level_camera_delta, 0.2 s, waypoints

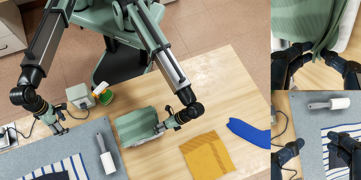R -324 854 154, 22 95 -21, 30 -27 -92, 40, tips 0 -29 146, 12 28 146, -12 28 146. L 93 1036 155, -57 80 -22, 74 61 29, 10, tips 0 14 146, 12 -13 147, -12 -12 147. Camera 2008, -2 94 34, 100 2 0

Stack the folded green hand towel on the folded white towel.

Rt500500500i500500500m500500500 L500500499500500500517t500509500i500491499m500491499
